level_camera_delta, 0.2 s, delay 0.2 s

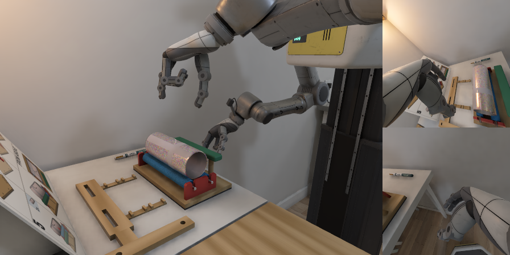R 81 358 882, -30 74 -60, -60 34 72, 59, tips 12 13 134, 25 88 135, 7 89 135, -11 44 71. L -23 91 546, -14 99 2, 94 14 -32, 47, tips 12 -7 133, 16 -94 135, 7 -47 80, -11 -43 71. Base. Camera 351, 0 28 96, 100 -1 0

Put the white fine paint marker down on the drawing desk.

R500500500t500500500i500500500m500500500r500500500 L506498492500500500519t497514501i500486501m500500500r500500500 B500500500
